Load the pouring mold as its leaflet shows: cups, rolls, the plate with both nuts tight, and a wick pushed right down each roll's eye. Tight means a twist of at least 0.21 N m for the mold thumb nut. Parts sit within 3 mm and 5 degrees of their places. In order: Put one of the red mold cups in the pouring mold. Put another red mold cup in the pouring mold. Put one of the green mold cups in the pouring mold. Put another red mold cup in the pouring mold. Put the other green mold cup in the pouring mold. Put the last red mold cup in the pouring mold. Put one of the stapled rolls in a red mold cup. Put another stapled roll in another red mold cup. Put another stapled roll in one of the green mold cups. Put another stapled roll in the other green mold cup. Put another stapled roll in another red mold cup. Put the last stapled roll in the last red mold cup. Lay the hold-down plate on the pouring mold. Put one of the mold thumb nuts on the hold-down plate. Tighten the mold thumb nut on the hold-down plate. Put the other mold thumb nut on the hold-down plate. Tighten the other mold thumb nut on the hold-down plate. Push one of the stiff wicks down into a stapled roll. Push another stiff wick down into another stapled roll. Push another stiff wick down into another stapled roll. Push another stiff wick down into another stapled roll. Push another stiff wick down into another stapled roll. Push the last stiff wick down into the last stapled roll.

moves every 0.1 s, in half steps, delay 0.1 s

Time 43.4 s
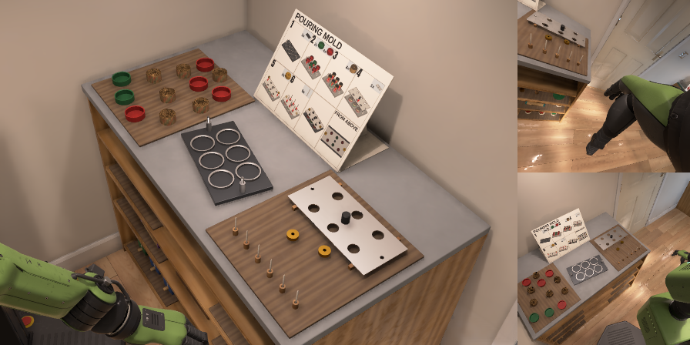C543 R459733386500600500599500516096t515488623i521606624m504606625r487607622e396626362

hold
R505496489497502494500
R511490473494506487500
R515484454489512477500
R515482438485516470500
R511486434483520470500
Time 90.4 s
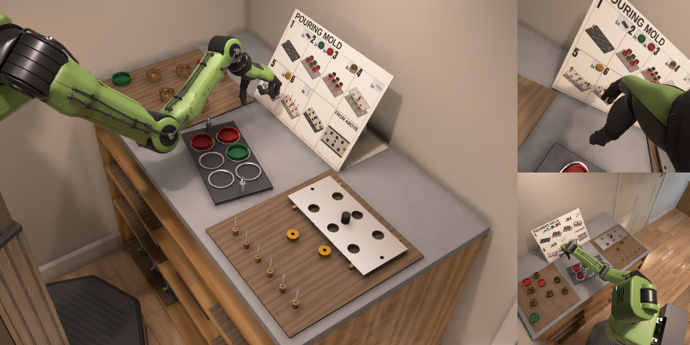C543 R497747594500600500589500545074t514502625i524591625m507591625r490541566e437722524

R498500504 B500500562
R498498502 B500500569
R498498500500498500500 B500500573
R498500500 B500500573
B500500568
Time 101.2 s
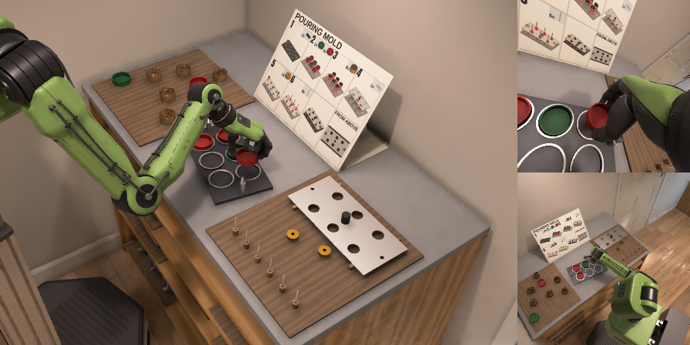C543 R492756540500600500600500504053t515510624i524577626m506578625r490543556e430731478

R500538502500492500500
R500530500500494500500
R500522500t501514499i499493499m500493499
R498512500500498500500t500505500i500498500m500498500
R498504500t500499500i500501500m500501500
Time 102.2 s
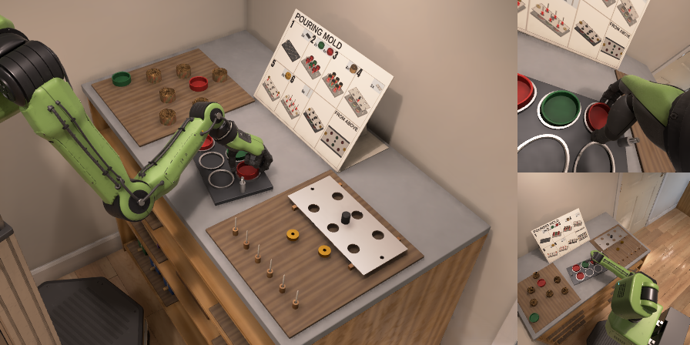C543 R492767540500600500599500511059t515506624i524581626m506580625r490543556e426732476

Rt500501500m500507500r500498508
Rm500501500
Rt501502500m500498500r500500504
Rt501502500
hold
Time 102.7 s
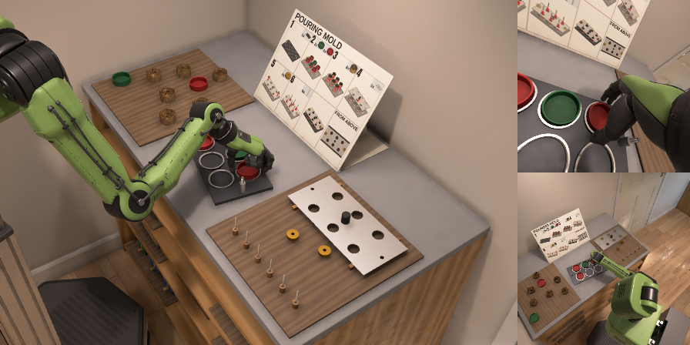C543 R492767540500600500599500511069t514504624i524589626m506589625r490540565e426732477

Rt501502500m500499500
Rt501501500
R500494500
R500468500500506500500t500499500
R498438500502512500500
R488418499500514500500
R471416495500510500500t500497500i500503500m500503500
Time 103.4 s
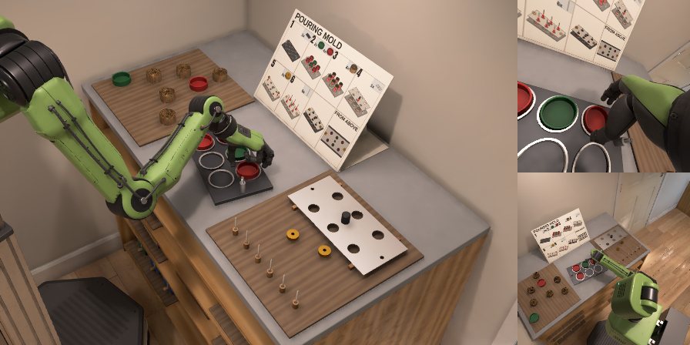C543 R492760540500600500600500507068t515506624i524589626m506588625r490540566e428732477

R440440488500500500500
R409472482500488500500
R393492478498476500500
R391498478498472500500
R406502484498474502500
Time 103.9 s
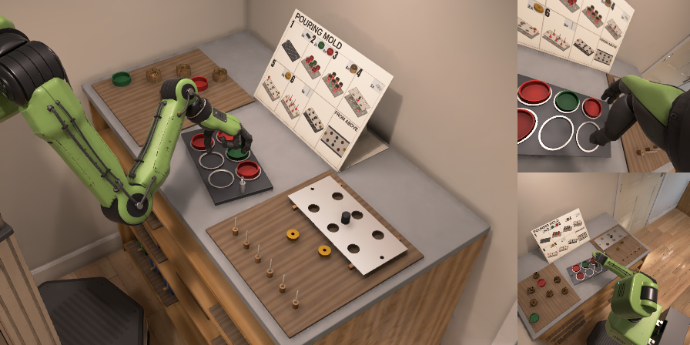C543 R475747536501600500599499512073t515503624i524591626m506591625r490540566e424733472

R428502490500478502500
R459504496500486502500
hold
hold
hold
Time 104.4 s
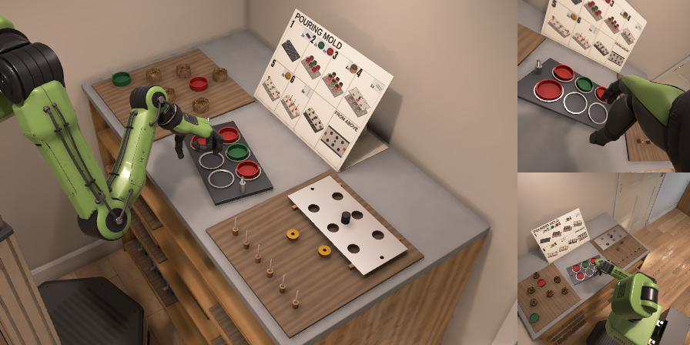C543 R459747533500600500596499527073t515503624i524591626m506591625r490540566e415735465

R498500500
R498498500500500500500
B500500502
R500500500 B500500508
B500500518
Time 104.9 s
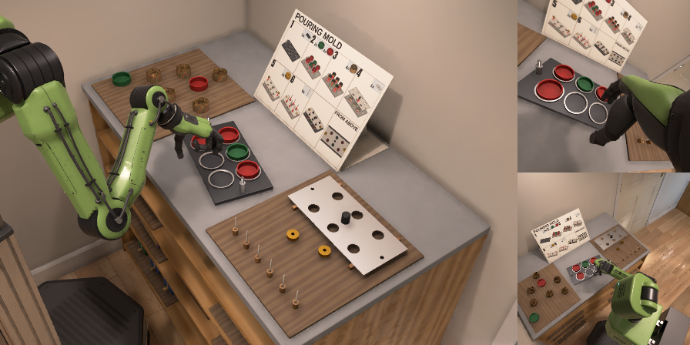C543 R459747534500600500596500527073t515503624i524591626m506591625r490540566e415735465

B500500529
R500500502 B500500539
B500500548
B500500555
R498500502 B500500562
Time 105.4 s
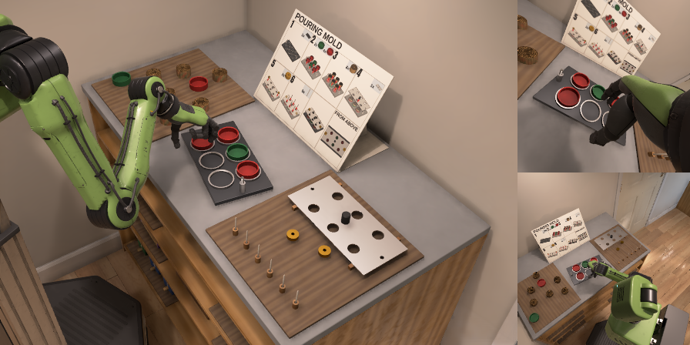C543 R455747547500600500593500538073t515503624i524591626m506591625r490540566e419735473

B500500568
B500500574
B500500578
B500500581
B500500582
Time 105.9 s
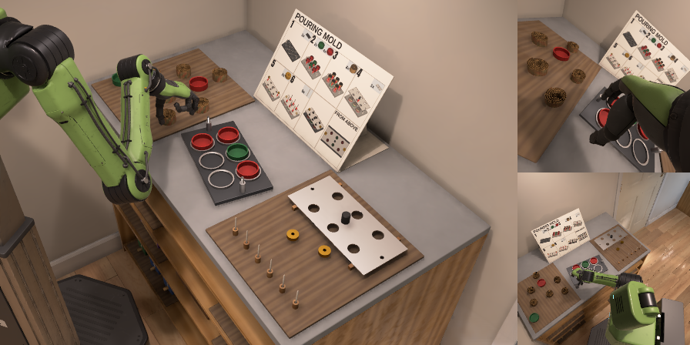C543 R439747574500600500580500560073t515503624i524591626m506591625r490540566e423735494

B500500583
B500500582
B500500580
B500500576
B500500573
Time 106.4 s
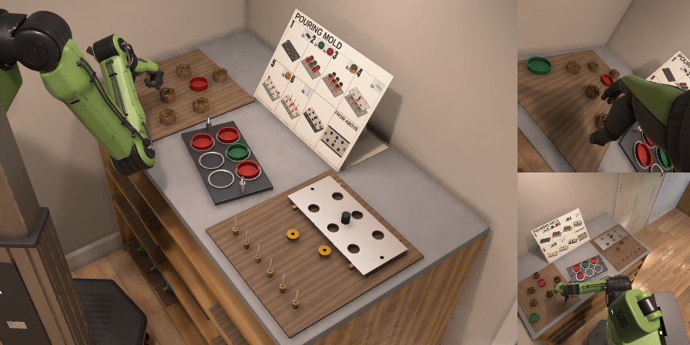C543 R413747600500600500558500581073t515503624i524591626m506591625r490540566e422735518

B500500568
B500500561
B500500552
B500500544
B500500536
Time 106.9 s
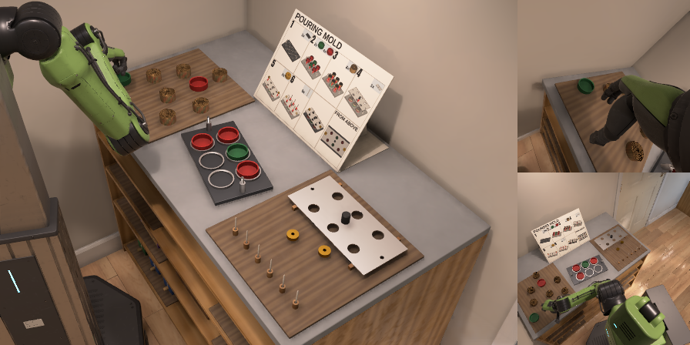C543 R388747614500600500537500593073t515503624i524591626m506591625r490540566e415735537

B500500526
R502500500 B500500516
hold
hold
hold
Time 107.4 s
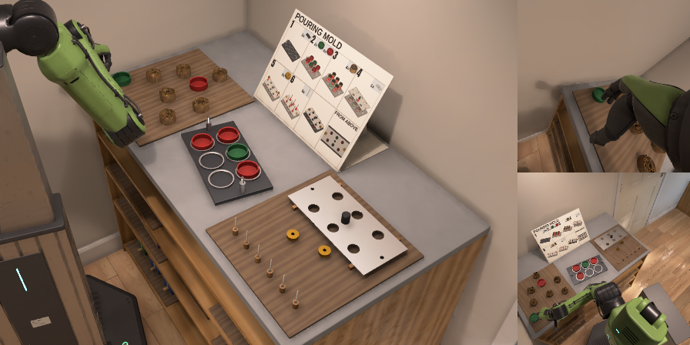C543 R378747617500600500529500596073t515503624i524591626m506591625r490540566e412735543

R507502527500508500500 B500500500
R517506559500514500500
R523510584500518500500
R527514596500518500500
R529526595500514500500
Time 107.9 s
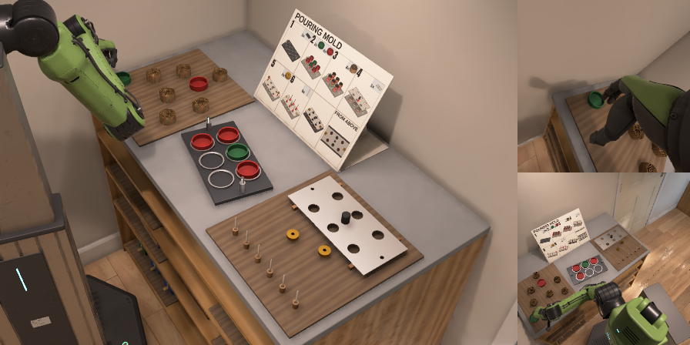C543 R381749627500600500537500593073t515503624i524591626m506591625r490540566e410734551

R525540584500508500500
R521548560502502500500
R514548537502496500500
R508530515
hold
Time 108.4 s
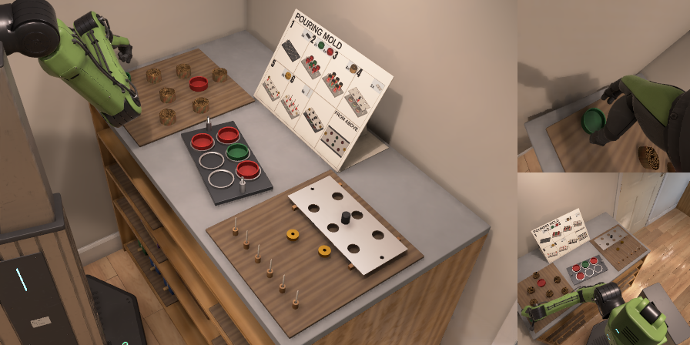C543 R386759647500600499542501591073t515503624i524591626m506591625r490540566e407732560

hold
hold
hold
R504518498
R506534497500498500500
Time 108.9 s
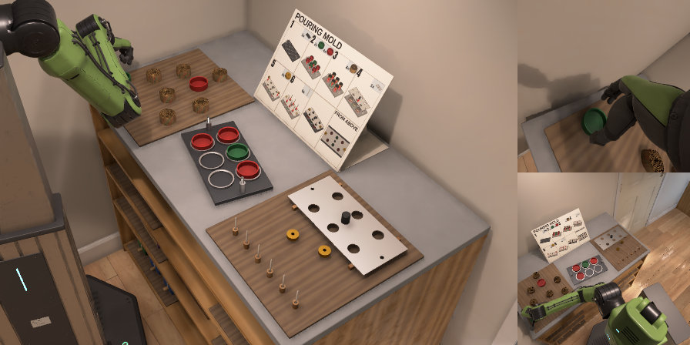C543 R387760647500600500542500591073t515503624i524591626m506591625r490540566e407733560

R504538498500496500500
R500532498500494500500
R500520498
R500508500
hold
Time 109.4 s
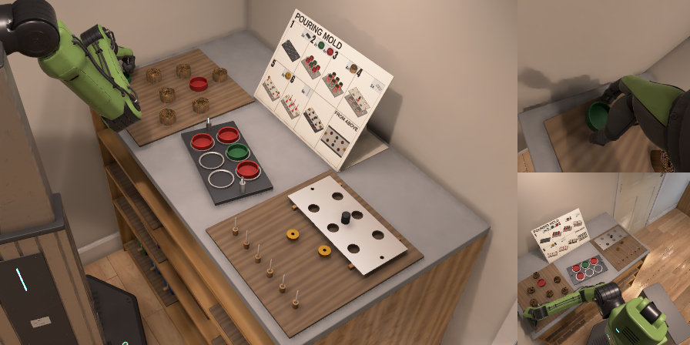C543 R388768646500600499539501592073t515503624i524591626m506591625r490540566e407734557

Rt500505500i500497500m500496500
Ri500496500m500495500
Rt500505500m500495500
Rt500505500i500496500m500495500
Rt500505500i500496500m500495500
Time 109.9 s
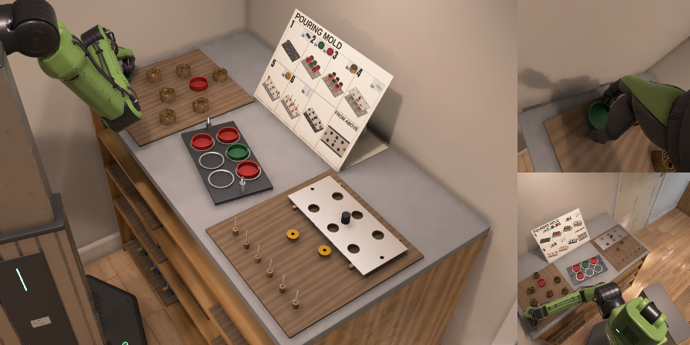C543 R388769647500600500539500592064t515508624i524588626m506586625r490540566e407734557

Ri500496500m500495500
Rt500504500i500496500m500495500
Rt500499500i500496500m501500500
Ri500495500
Rt499500500i499500500m500499500
Rt500508500i499498500m500496500
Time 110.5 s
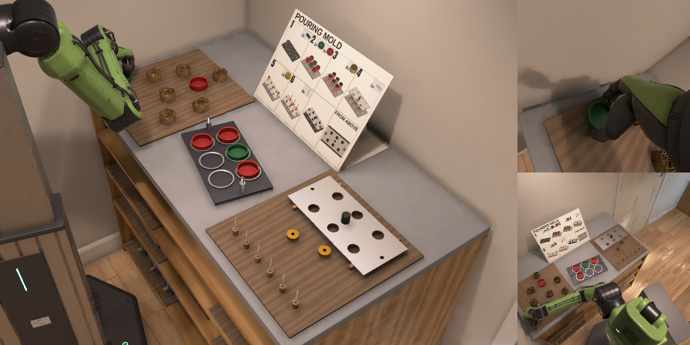C543 R388768647500600500539500592057t515510624i524581626m507582625r490540566e407734557

Rt501516499i499496500m499493499r500500497
Rt501519498i500492499m500491498
R500494500r500500497
R500468500500506500500t501518498i499490499m500489498r500500497
R500436500502512500500i499491499
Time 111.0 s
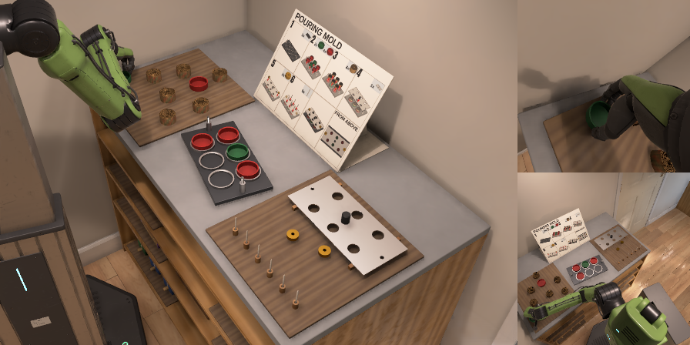C543 R388767647500600500539500592053t515513625i524581625m506581625r490540562e407734557

R499414492500516500500r500500497
R500412478500516500500t501518497m500490498r500501497
R500434446500514500500
R503464415500510500500
R504486409498506500500r500501498
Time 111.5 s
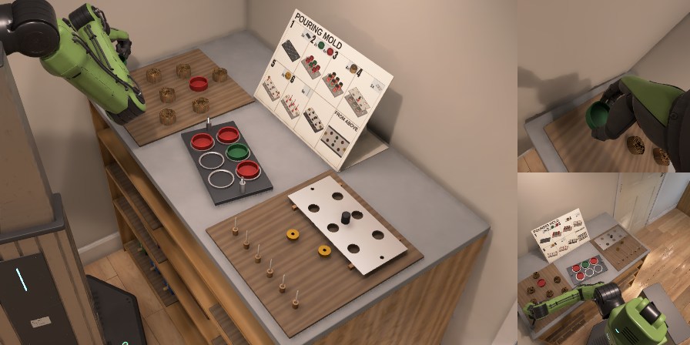C543 R388748639500600501551499586053t515512624i524580625m506580625r490541558e410731561

R502496427
R500502460
Rr500501499
hold
hold
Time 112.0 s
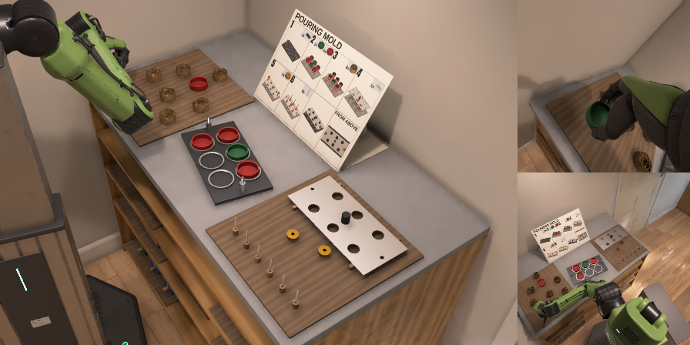C543 R388747626500600500552500585053t515512624i524580625m506580625r490542556e416731551

hold
R500498498
B500500498
B500500490
R500500500500500500500 B500500479
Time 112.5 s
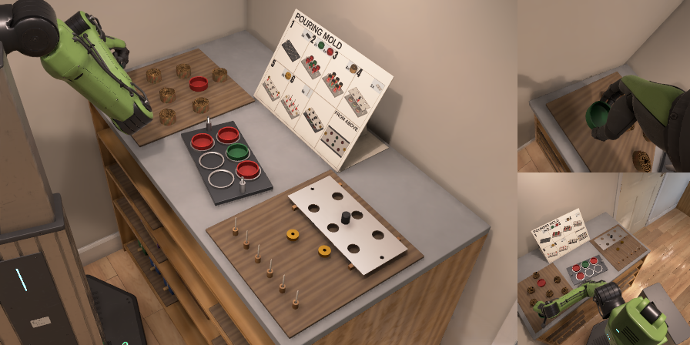C543 R388747626500600500553500585053t515512624i524580625m506580625r490543556e416731551

R502500500 B500500467
B500500457
R502500498 B500500448
B500500440
B500500433
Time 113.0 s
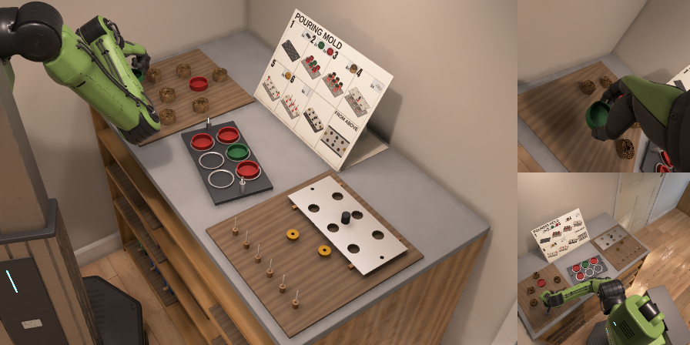C543 R407747618500600500565500576053t515512624i524580625m506580625r490543556e422731542

B500500426
R500500500500502500500 B500500422
B500500420
R500500498 B500500419
B500500420
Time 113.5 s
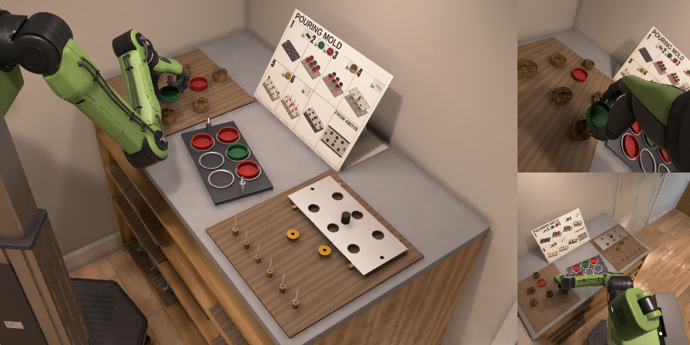C543 R437747596500600500584500555053t515512624i524580625m506580625r490543556e430731519

B500500422
B500500425
B500500431
B500500438
R500498502 B500500446
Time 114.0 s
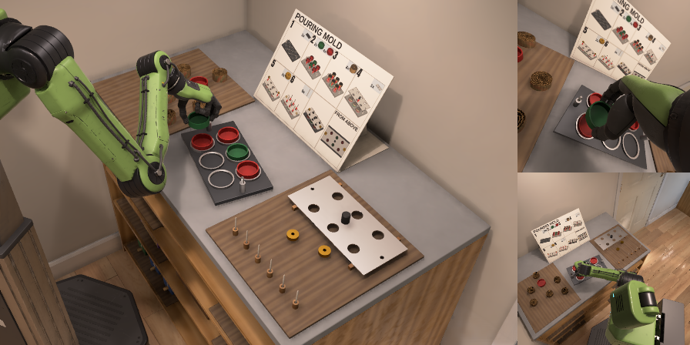C543 R459747566500600500596500530053t515512624i524580625m506580625r490543556e431731494

B500500455
B500500465
B500500476
R498500502500498500500 B500500488
hold
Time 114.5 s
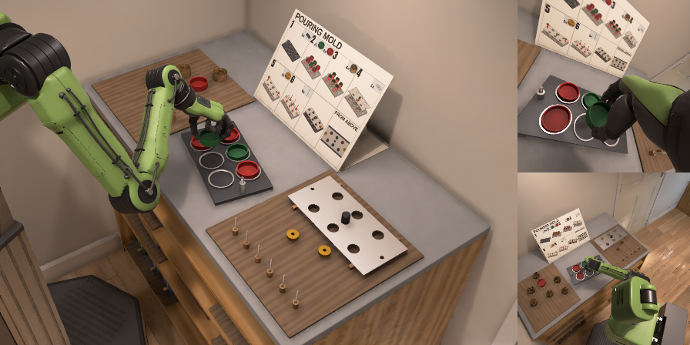C543 R467747550500600500599500516053t515512624i524580625m506580625r490543556e429731480

hold
hold
hold
hold
hold
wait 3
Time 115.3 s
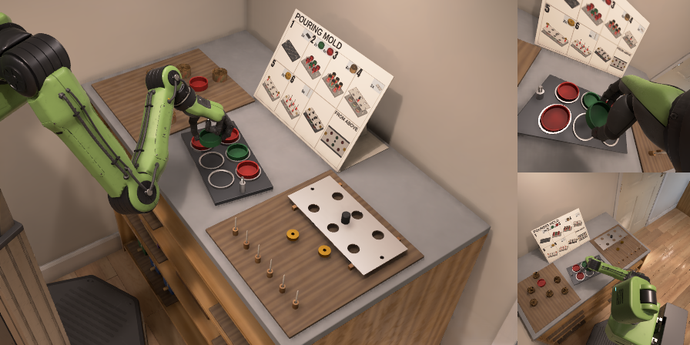C543 R466747550500600500599500517053t515512624i524580625m506580625r490543556e429731480

hold
R498524500500494500500
R498550500500488500500
R498564498500484500500
R498562498500482500500
R498552498500486500500
